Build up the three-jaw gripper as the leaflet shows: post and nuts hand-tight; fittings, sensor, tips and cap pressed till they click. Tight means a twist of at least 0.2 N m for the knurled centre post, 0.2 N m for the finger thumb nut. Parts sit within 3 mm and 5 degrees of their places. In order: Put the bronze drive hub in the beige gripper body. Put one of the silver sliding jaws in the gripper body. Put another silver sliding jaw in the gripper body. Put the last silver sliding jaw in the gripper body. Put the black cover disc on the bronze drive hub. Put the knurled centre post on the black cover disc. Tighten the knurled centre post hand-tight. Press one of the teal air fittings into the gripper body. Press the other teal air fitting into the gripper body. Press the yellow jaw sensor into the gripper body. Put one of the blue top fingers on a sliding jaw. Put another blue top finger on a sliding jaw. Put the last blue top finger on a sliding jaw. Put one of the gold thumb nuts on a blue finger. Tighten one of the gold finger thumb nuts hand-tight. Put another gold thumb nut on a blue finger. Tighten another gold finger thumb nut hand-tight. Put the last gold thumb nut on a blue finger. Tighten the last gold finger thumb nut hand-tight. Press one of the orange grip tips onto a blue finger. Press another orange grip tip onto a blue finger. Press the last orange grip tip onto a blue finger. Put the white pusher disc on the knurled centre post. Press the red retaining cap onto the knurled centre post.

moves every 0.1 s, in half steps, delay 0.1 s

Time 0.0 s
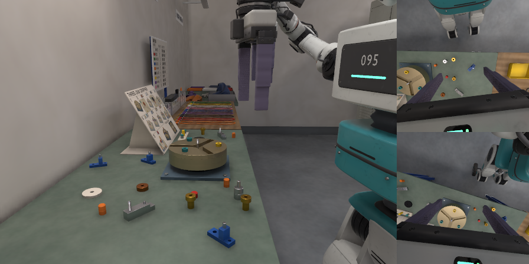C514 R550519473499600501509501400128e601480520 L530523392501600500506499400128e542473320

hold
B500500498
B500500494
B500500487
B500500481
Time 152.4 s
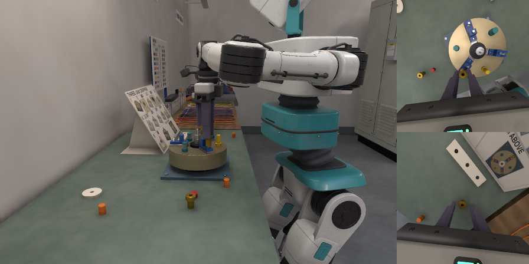C514 R507586604501600499442502581046e579517618 L505560463498600501536500593026e521502389

L500510500
L500500500
hold
hold
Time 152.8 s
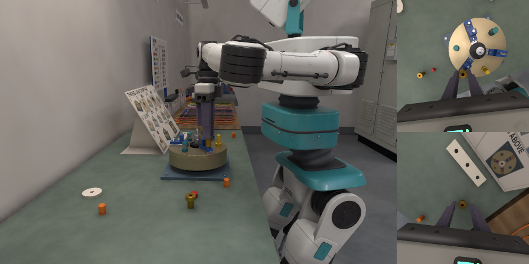C514 R507586604502600499442502581046e579517618 L505560463498600501536500593026e521502389

hold
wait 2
L500500500500506500500
L500500500500542500500
L500500500500582500500
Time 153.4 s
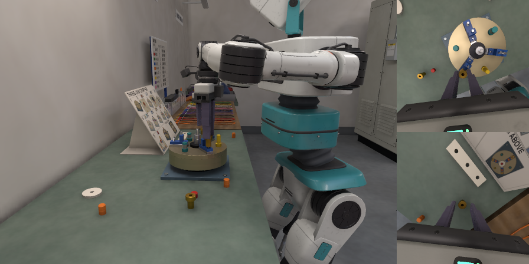C514 R507586604501600499442502581046e579517618 L505560463498600501541500591026e521502389

L500500500500598500500
L500500500500600500500
L500500500500602500500
L500500500500602500500
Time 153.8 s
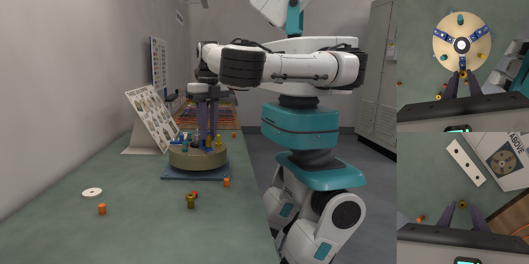C514 R507586604501600499442502581046e579517618 L507560465500600502591500540026e521503389

L500500500500602500500
L500500500500594500500
L500500500500560500500
hold
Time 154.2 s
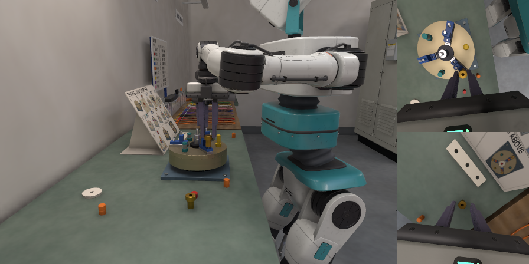C514 R507586604501600499442502581046e579517618 L508560465501600502596500471026e521505389

hold
hold
L500500500500500500514
L500500500500500500507
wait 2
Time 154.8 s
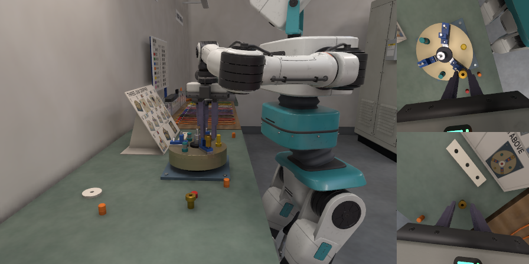C514 R507586604501600499442502581046e579517618 L508560465501600502595500467028e521505389

hold
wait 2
L499496498499500498500
L497490500
L498484501
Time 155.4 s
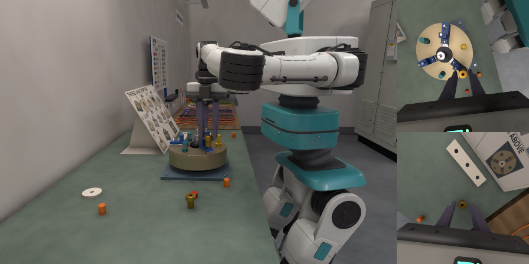C514 R507586604501600499442502581046e579517618 L508560465502600502595499467033e521505389

L500488500498500501500
L502494499
hold
L500500500
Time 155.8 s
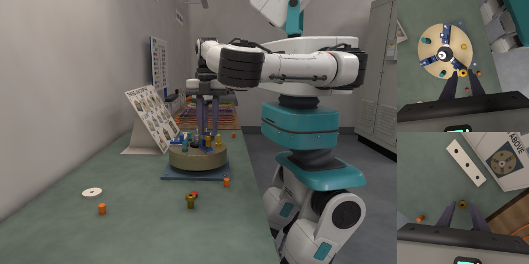C514 R507586604501600499442502581046e579517618 L508558465501600501595499467033e521503390

hold
L500500500500500500481
hold
hold
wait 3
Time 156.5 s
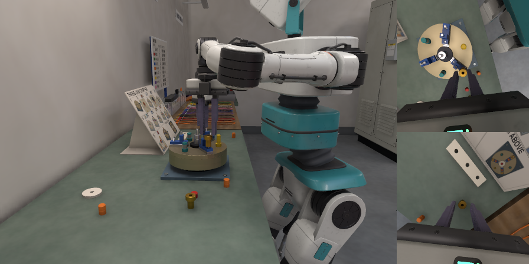C514 R507586604501600499442502581046e579517618 L508558465501600501595499467014e521503390

hold
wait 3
L500506500
L500516500
L500516500500524500500
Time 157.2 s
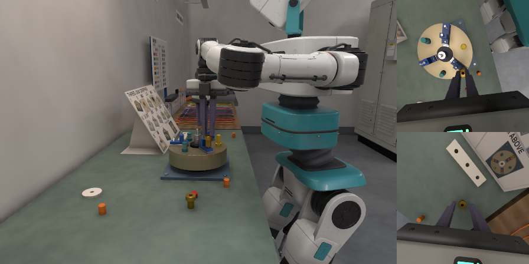C514 R507586604501600499442502581046e579517618 L508559465501600501595499467014e521504390

L500512500500566500500
L500512500502594499500
L500512500500604497500
L500512500499606498500
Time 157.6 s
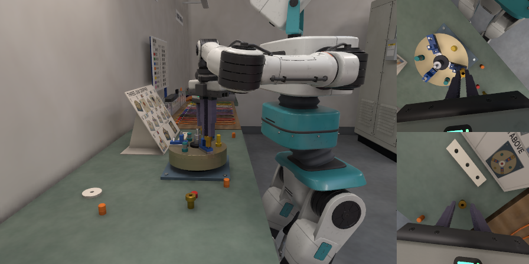C514 R507586604501600499442502581046e579516618 L509559464502600501567500425014e521505390

L500512500500608500500
L500512500500608500500
L500512500500606500500
L500512500500606500500
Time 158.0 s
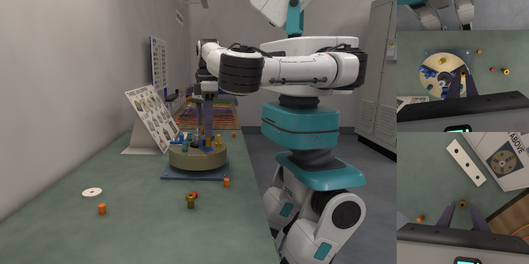C514 R507586604501600499442502581046e579517618 L510559462501600499493499400014e521506390

L500512500499606498500e502486499
L500514500499606498500e502480496
L499514498502606499500e503490495
L498508501502584499500e500504500
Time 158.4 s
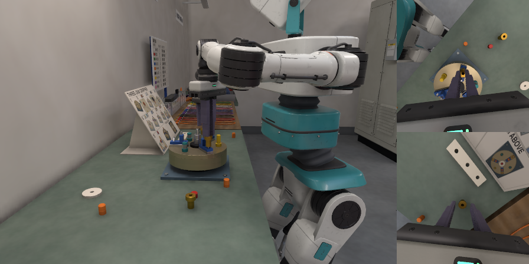C514 R507586604501600499442502582046e579517618 L509559461501600499418500442014e521503389

L498498501500542500500e498502504
L498492501
hold
hold
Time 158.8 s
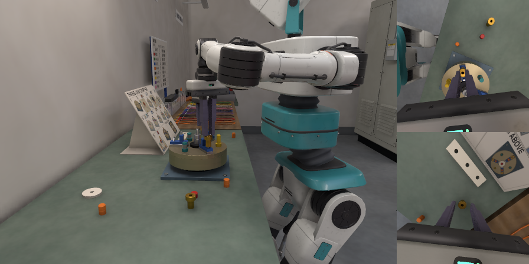C514 R507586604502600499442502581046e579516618 L508558461500600499409500458014e521503390

hold
L500500500500452500500
L500500500500402500500
L500500500499384498500
